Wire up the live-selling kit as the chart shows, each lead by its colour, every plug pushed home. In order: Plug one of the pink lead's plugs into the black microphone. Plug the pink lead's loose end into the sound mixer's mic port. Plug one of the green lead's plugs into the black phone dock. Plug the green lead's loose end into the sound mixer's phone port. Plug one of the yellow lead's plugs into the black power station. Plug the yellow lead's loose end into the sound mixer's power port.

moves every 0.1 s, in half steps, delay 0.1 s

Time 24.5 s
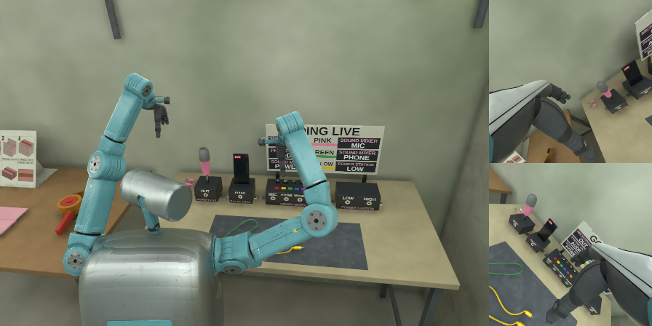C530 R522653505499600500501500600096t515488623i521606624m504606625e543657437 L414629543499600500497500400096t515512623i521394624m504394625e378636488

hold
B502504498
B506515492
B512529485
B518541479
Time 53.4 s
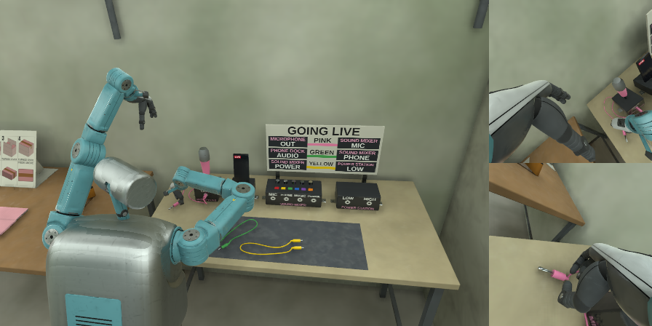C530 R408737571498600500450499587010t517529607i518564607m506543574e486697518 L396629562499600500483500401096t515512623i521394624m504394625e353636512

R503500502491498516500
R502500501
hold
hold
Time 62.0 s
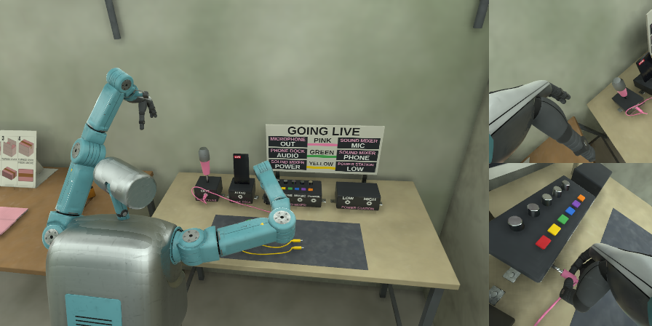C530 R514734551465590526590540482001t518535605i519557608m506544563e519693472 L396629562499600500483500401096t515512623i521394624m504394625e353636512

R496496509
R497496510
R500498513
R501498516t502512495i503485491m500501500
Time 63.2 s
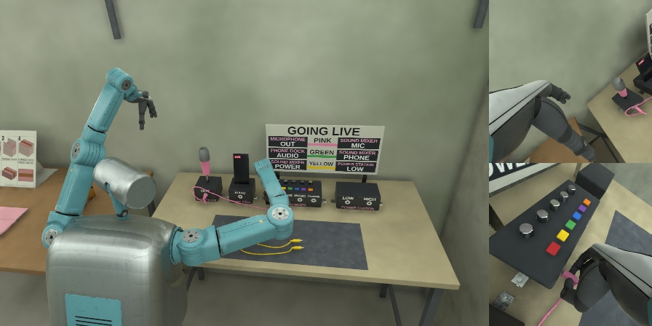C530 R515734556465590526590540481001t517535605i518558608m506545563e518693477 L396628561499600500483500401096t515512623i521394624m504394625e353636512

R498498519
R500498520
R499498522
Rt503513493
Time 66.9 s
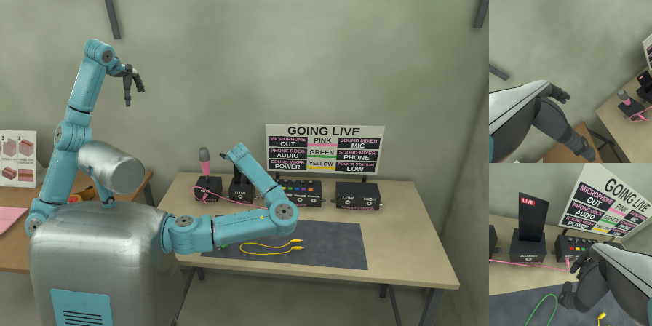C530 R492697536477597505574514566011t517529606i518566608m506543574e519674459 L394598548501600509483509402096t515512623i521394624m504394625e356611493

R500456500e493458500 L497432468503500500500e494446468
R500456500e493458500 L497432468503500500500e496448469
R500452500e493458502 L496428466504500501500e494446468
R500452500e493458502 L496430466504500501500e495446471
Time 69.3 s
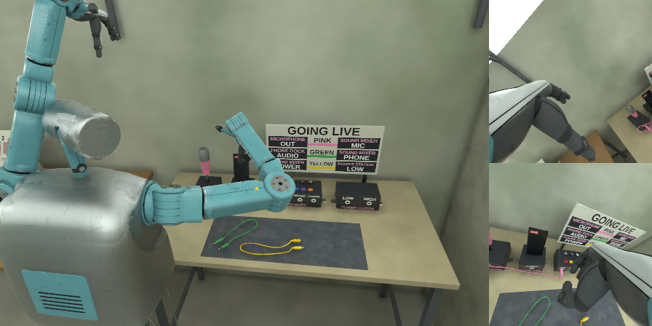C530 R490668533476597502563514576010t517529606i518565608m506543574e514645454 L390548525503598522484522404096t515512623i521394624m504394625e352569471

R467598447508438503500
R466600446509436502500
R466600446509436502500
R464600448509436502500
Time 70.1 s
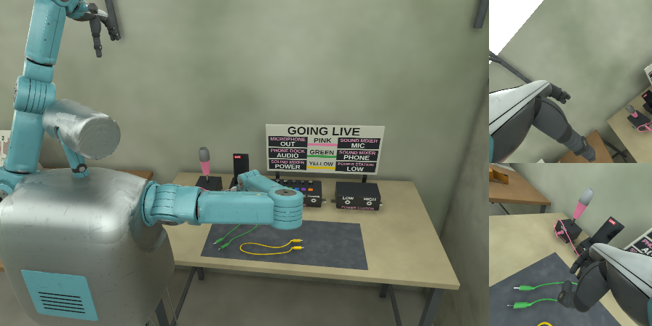C530 R475710511479597492478504597010t518530606i518565608m506543574e517640428 L390548525503598522484522404096t515512623i521394624m504394625e352569471

R470594457510444497500
R477586467507454498500
R487572480504468498500
R496558492501480498500
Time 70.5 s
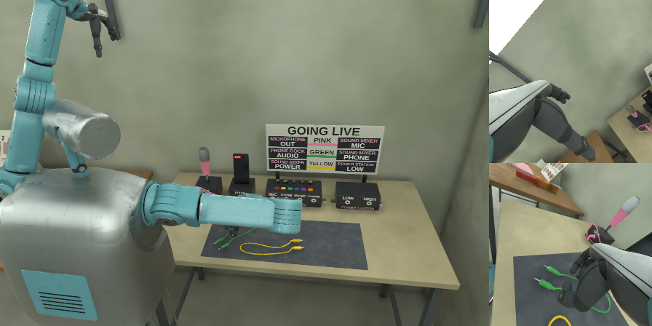C530 R470729503484598490444499583010t518530606i518565608m506543574e517647430 L390548525503598522484522404096t515512623i521394624m504394625e352569471

R500538497500490500500
R500524500500494500500
R500512500
R500504500
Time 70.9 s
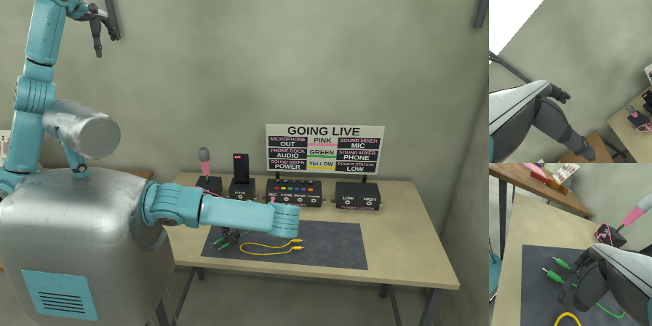C530 R469736503485598490438499579010t518530606i518565608m506543574e516653432 L390548525503598522484522404096t515512623i521394624m504394625e352569471

hold
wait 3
R490504490
R481510483500502500500
R481514478
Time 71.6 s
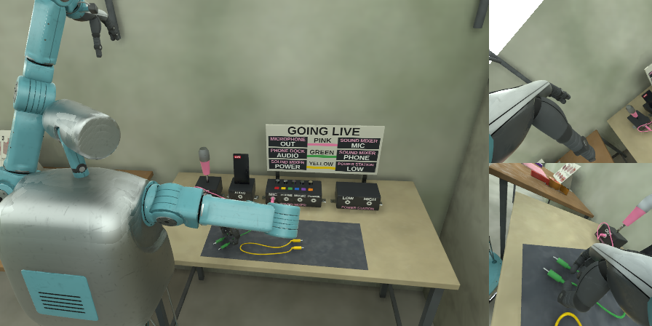C530 R469737502485598490438499579010t518530606i518565608m506543574e516653432 L390548525503598522484522404096t515512623i521394624m504394625e352569471

R490514480
R498514486
R502514491
R502512497
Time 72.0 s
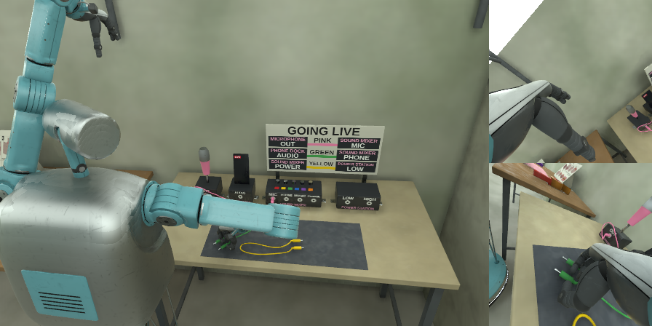C530 R466739498485598490439499579010t518530606i518565608m506543574e516653431 L390548525503598522484522404096t515512623i521394624m504394625e352569471

R501508498
R500504500
hold
hold
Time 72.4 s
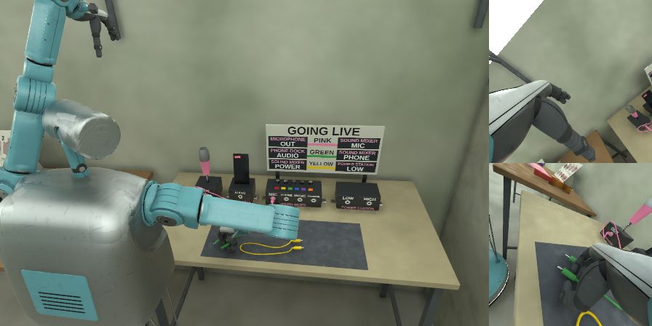C530 R467742497485598490439499579010t518530606i518565608m506543574e515654431 L390548525503598522484522404096t515512623i521394624m504394625e352569471

hold
Rt500504500i500495500
hold
Ri500495500
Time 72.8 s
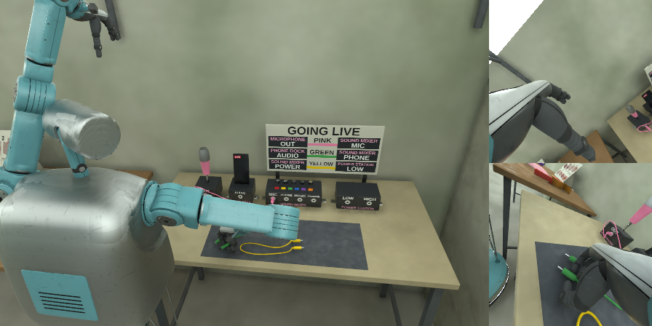C530 R467742497485598490439499579009t518530606i518564608m506543574e515654431 L390548525503598522484522404096t515512623i521394624m504394625e352569471

Rt500502500i501495500
Rt500502500i501495500
Rt500502500i501495500
Rt500500499i500497498
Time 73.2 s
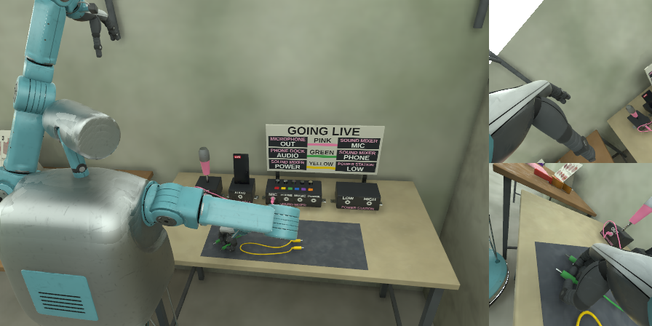C530 R467742497485598490439499579002t518534606i518559608m506543574e515654431 L390548525503598522484522404096t515512623i521394624m504394625e352569471

Rt501506496i501493495m500500498
Rt501512493i502488492m500500497
Rt502514492i503488492m500500497
Rt502515492i502486492m500500497
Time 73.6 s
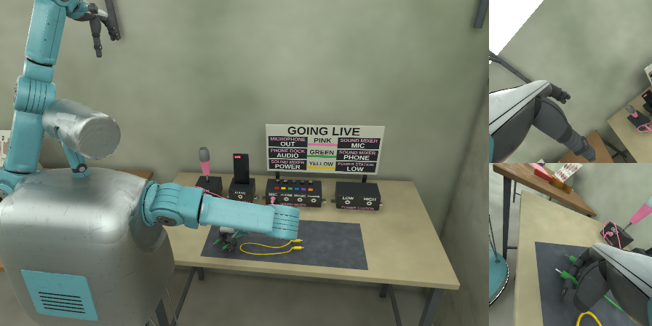C530 R467742497485598490439499579000t518535605i520556607m507543572e515654431 L390548525503598522484522404096t515512623i521394624m504394625e352569471

Rm500500497
Rt502514493m500500497
Rm500500497
hold
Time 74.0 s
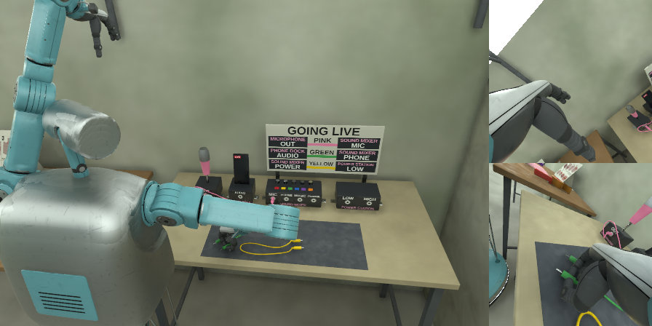C530 R467742497485598490439499579000t518535605i519555607m507544568e515654431 L390548525503598522484522404096t515512623i521394624m504394625e352569471

R500498500m500500497
R500486500
R499472502502504501500m500500497
R501460511500518500500
R504456521500534500500
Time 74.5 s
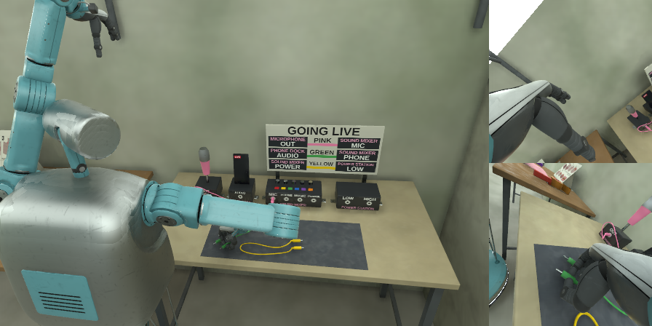C530 R466739498485598490440498580000t518535605i519555607m507544565e516652430 L390548525503598522484522404096t515512623i521394624m504394625e352569471

R505466526500544500500m500501499
R503478530499548502500
R504484531499550502500
R506486535500556500500e495524496
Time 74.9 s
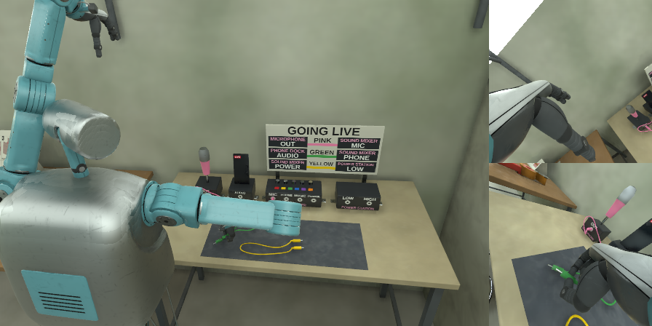C530 R467732503483598495464499593000t518535605i519555607m507544563e517649429 L390548525503598522484522404096t515512623i521394624m504394625e352569471

R506486548501572498500e489552501
R509486560503590500500e477586513
R512486567503602500500e463612529
R511492561501604498500
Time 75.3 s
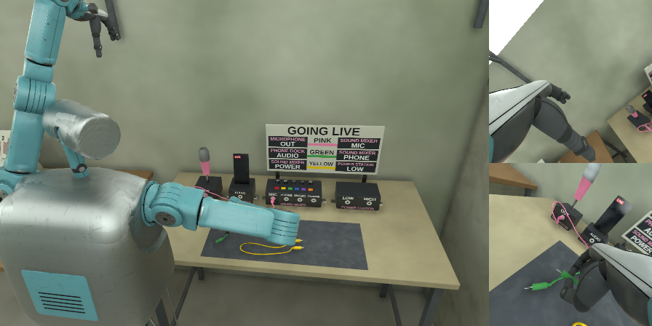C530 R469729512482598504514499599000t518535605i519555608m507545563e514659430 L390548524503598522484522404096t515512623i521394624m504394625e352569471

R508494562501602498500
R507498563501602498500
R507500563500602500500e396596607
R504500561498598499500e395566614
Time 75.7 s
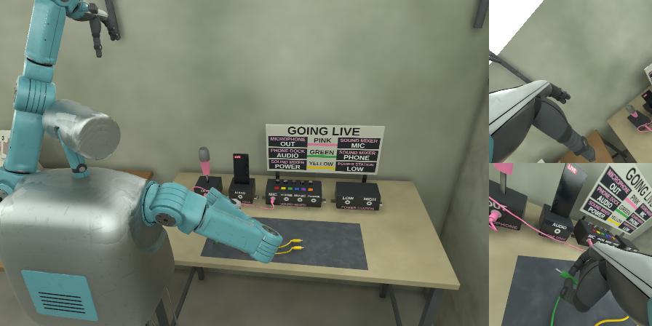C530 R472727526489598516577498564000t518535606i519555607m507545563e500684442 L390548524503598522484522404096t515512623i521394624m504394625e352569472

R501500548498580499500e413538594
R499502532498558499500e434520570
R499500527501546498500e438516551
R501498528501544498500e394542537
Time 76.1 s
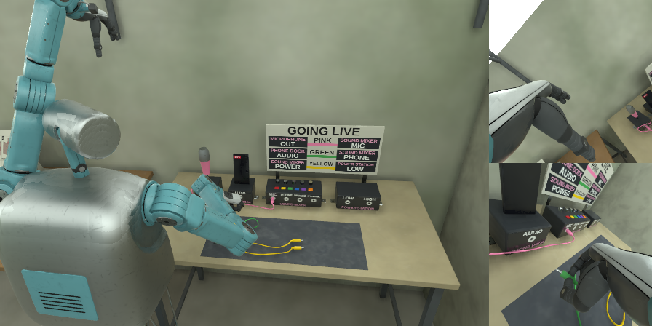C530 R473728536499598519599499510000t518535606i519555608m507545563e482694461 L390548525503598522484522404096t515512623i521394624m504394625e352569472

R507506528500536500500e379544526
R511522526497522500500e417522522
R515522527500508497500
R513518523500502497500
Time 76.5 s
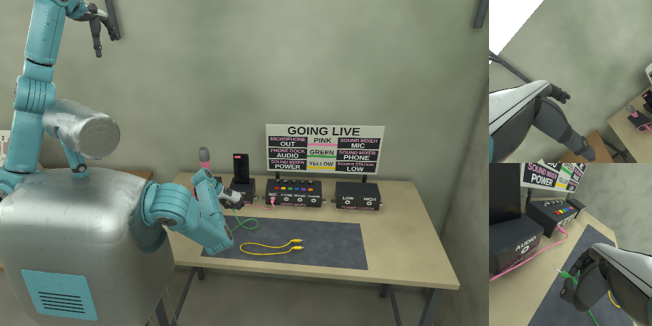C530 R474728541503598519599499486000t518535606i519555608m507545563e463700468 L390548525503598522484522404096t515512623i521394624m504394625e352569472

R506510512
R501504506
hold
hold
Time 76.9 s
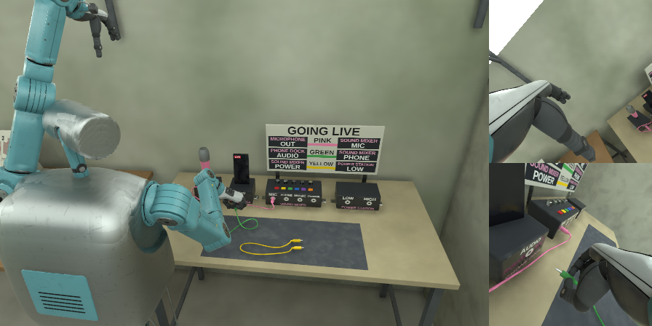C530 R476732544505598518599498484000t518535606i519555608m507545563e461699470 L390548525503598522484522404096t515512623i521394624m504394625e352569472

hold
hold
R505502519503498500500
R510504540503496500500
R510508550503496500500
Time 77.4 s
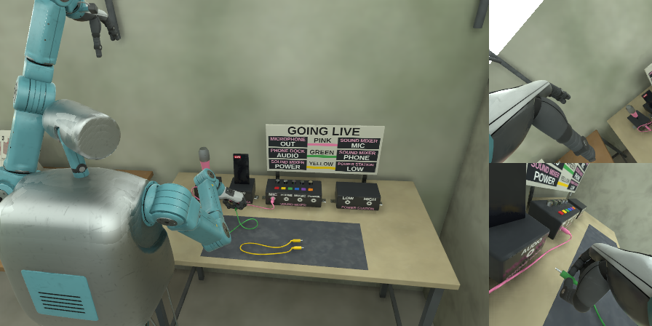C530 R477732546505598519599498485000t518535606i519555608m507545563e461699471 L390548524503598522484522404096t515512623i521394624m504394625e352569472

R509508547
R506504538503498500500
R505500526
R503498515
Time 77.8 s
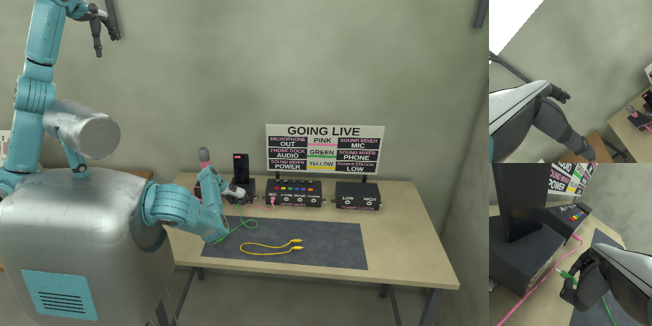C530 R479733555505598520599498487000t518535606i519555608m507545563e460694477 L390548525503598522484522404096t515512623i521394624m504394625e352569472

R501498511
R501500508
R501500511
R501500511
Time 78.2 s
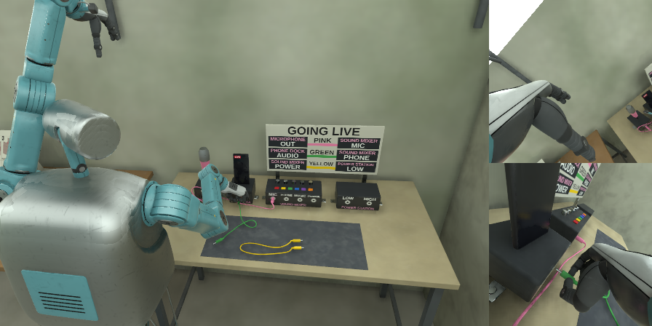C530 R479733558505598520599498487000t518535606i519555608m507545563e459693480 L390548525503598522484522404096t515512623i521394624m504394625e352569472

R501500508
R501498506
hold
hold
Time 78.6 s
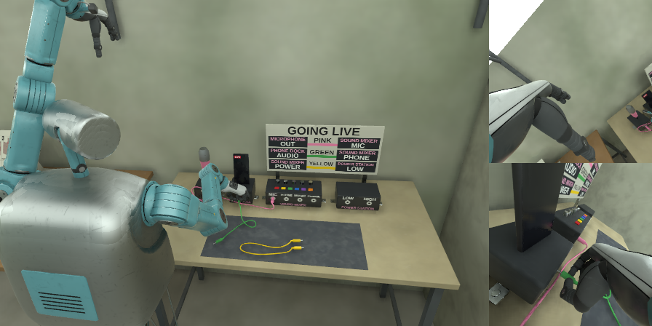C530 R479733560505598520599498487000t518535606i519555608m507545563e459692481 L390548524503598522484522404096t515512623i521394624m504394625e352569472

hold
R500500503
R498500506
R494498511
R493498512
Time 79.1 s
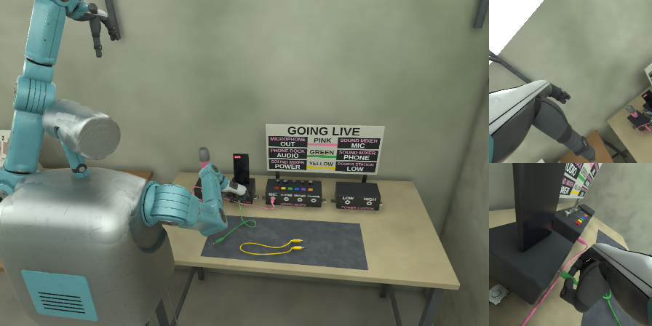C530 R479733560505598521599498487000t518535606i519556608m507545563e458691481 L390548524503598522484522404096t515512623i521394624m504394625e352569472

R496498512
R499498514
R499498517
R498498519
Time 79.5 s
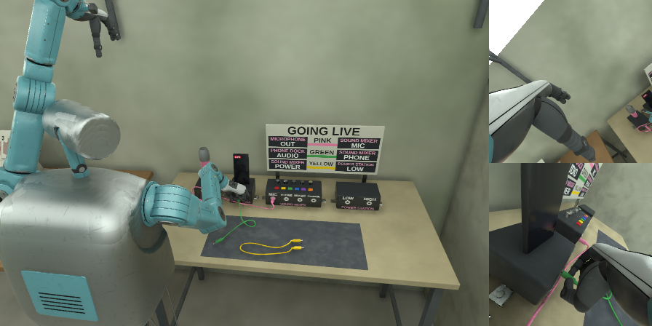C530 R479733561505598520599498486000t517536606i519556608m507545563e458690483 L390548524503597522484522404096t515512623i521394624m504394625e352569472

R497498520
R498498519
R499498522
R499498522
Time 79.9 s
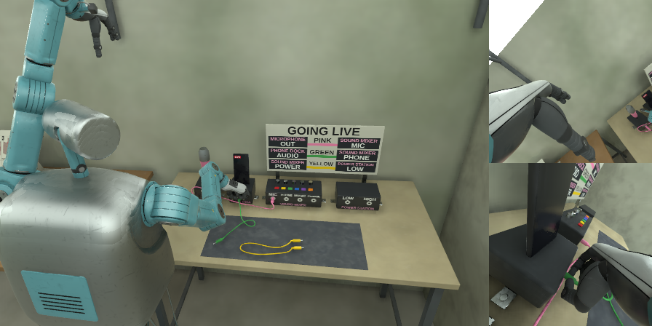C530 R480733563505598520599498486000t516536605i519556608m507545563e457689485 L390548524503597522484522404096t515512623i521394624m504394625e352569472

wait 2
R496498515
hold
Rt503510495i502489493
R496498512t501504498i501496498
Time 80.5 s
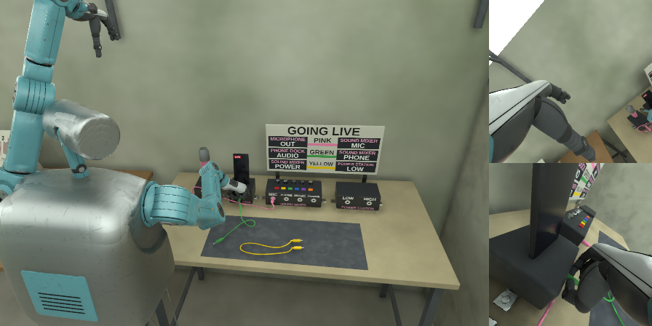C530 R480733564505598520599498486000t515536605i519556608m507545563e457688485 L390548524503597522484522404096t515512623i521394624m504394625e352569472

R496498509t500499500i499500500
R496498505t500498500i498501500
R494498498t500497500i499501499
R494482488t500497500i500501499
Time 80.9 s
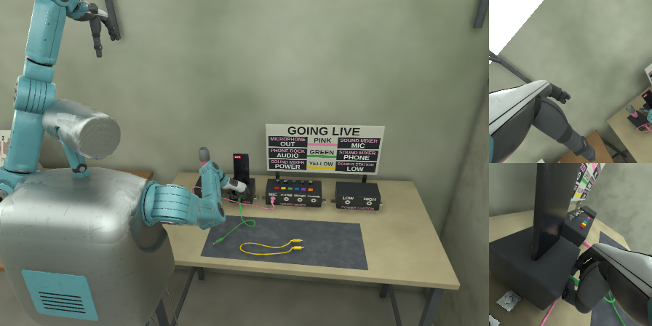C530 R479733565505598521599498487002t515535605i518559609m507545563e457688486 L390548525503598522484522404096t515512623i521394624m504394625e352569472

R493464477500496500500t500494501i499506499m500500502
R490458454500480500500t501496501m500499506
R484466432497458500500t502497501e556546420
R480482411497434500500i500501500m500500506e576550387
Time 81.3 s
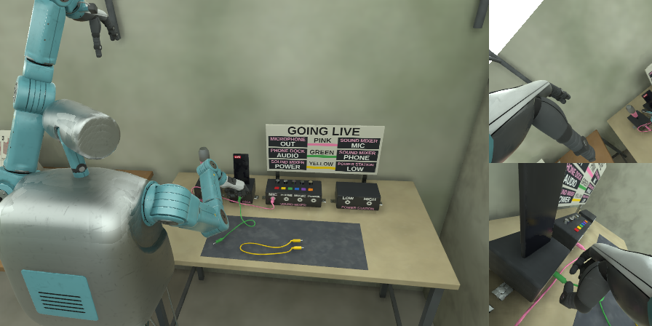C530 R477726558503598522600498496009t515530606i517564608m507544567e460692480 L390548525503598522484522404096t515512623i521394624m504394625e352569472

R476496403500416500500t502500500m500500506e589538364
R475502411500404500500e598514361
R477502425498398499500
R481504435498396499500
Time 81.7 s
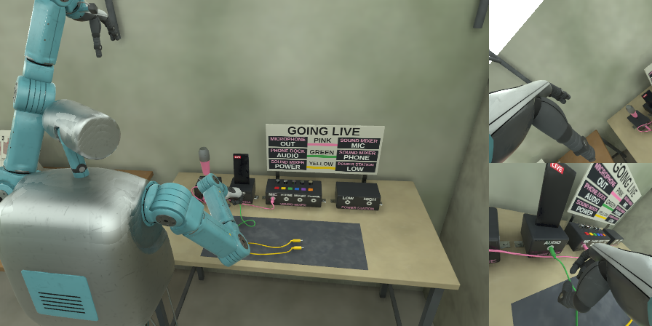C530 R472725540491598519584497554010t517530606i518565608m507543573e477699454 L390548524503598522484522404096t515512623i521394624m504394625e352569472

R481504440498396499500
R481504440499396502500m500500501
R481504440499396502500
R482504441499396502500
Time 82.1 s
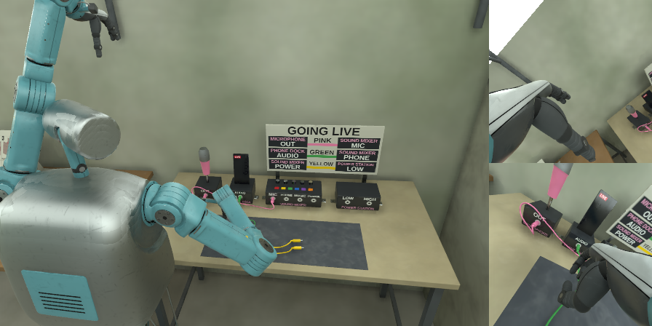C530 R467726527482598507524497597009t518530606i518565608m507543574e497688434 L390548525503598522484522404096t515512623i521394624m504394625e352569472

R484506445497398500500
R488512453499408502500
R490520460499420502500
R492532474500444500500
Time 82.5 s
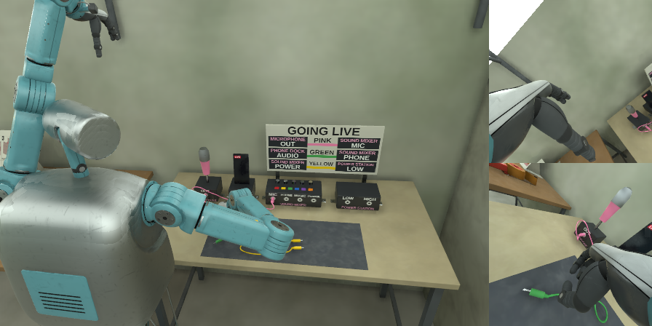C530 R464727516482598494463499593009t518530606i518565608m507543574e510669431 L390548525503598522484522404096t515512623i521394624m504394625e352569472

R495542486500468500500
R499540494499484502500
R500528500499492502500
R502514501
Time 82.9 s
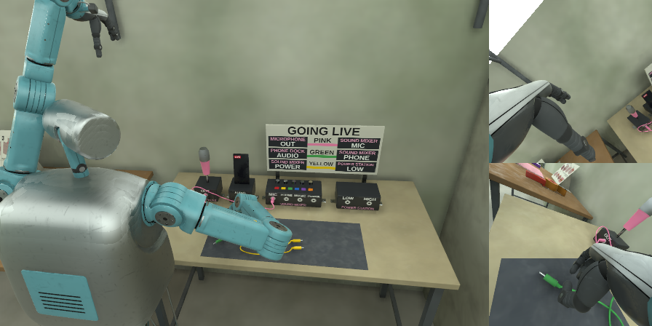C530 R462735512484598489437499578009t518530606i518565608m507543574e509672433 L390548525503598522484522404096t515512623i521394624m504394625e352569472

hold
hold
hold
hold
R494506485501502498500
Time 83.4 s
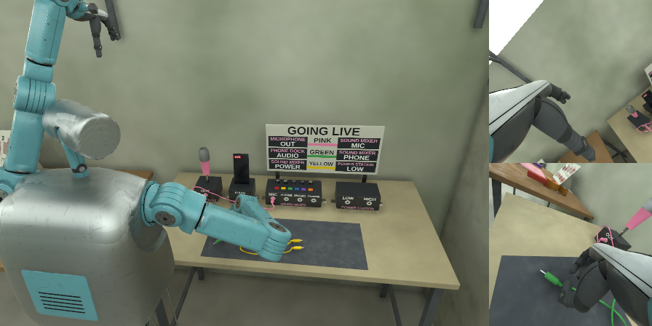C530 R463736512484598489437499578009t518530606i518565608m507543574e508673434 L390548525503598522484522404096t515512623i521394624m504394625e352569472

R487512470501504498500
R485514471500504500500
R486514482500506500500
R490514493
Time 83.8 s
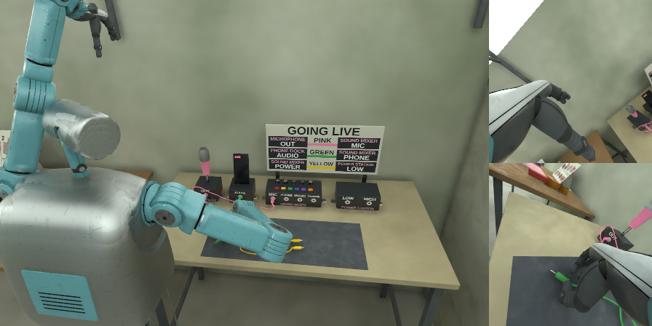C530 R460739507485598490439499579009t518530606i518565608m507543574e509671431 L390548524503598522484522404096t515512623i521394624m504394625e352569472

R495514496
R500512500
R502510501
hold
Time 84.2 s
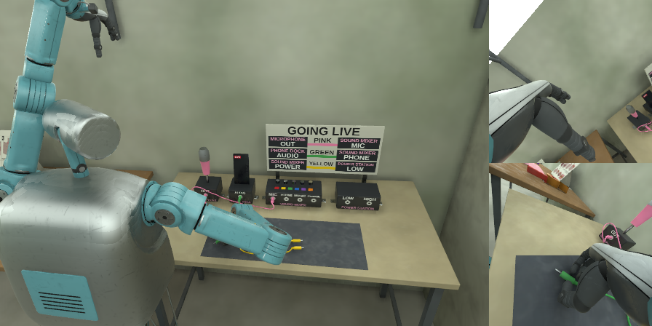C530 R459741507485598490440499580009t518530606i518565608m507543574e508673430 L390548525503598522484522404096t515512623i521394624m504394625e352569472

R500502500
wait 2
Rt500505501i501495500
hold
Rt500504500i500495500
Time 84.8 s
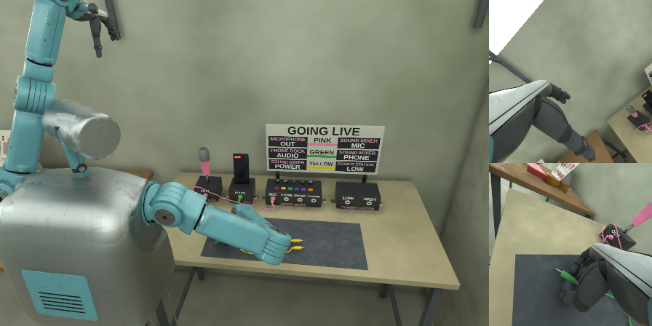C530 R459742507485598490440499580007t518531606i518562608m507543574e508673430 L390548525503598522484522404096t515512623i521394624m504394625e352569472

Ri500495500
Rt500502500i500495500
Rt500498500i500497500
Rt500503498i501495497m500500499
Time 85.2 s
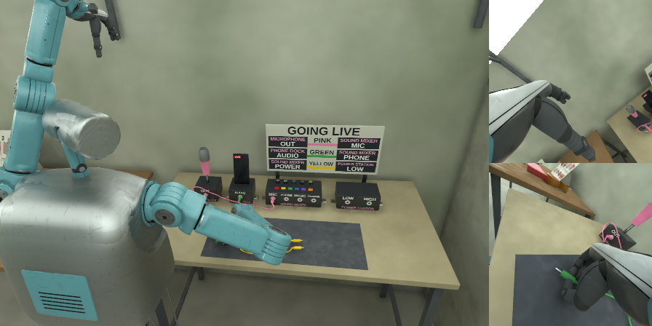C530 R459742507485598490440499580002t518534607i518558609m507543574e508673430 L390548525503598522484522404096t515512623i521394624m504394625e352569472

Rt501509494i502491493m500500497
Rt502515492i503487491
Rt502513493m500500497
Rt502514493i503487493m500500497
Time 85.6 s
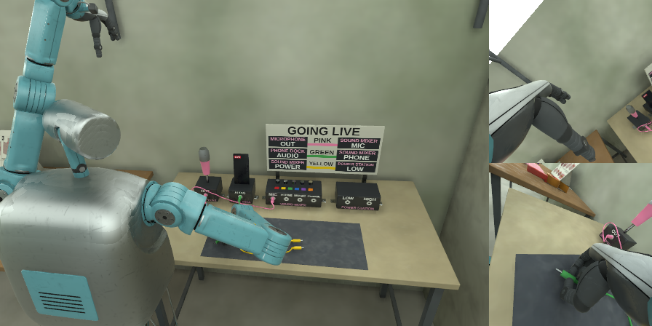C530 R459742507485598490440499580000t518535605i519556606m507544572e508673430 L390548525503598522484522404096t515512623i521394624m504394625e352569472

Rm500500497
Rm500500497
Rm500500497
hold
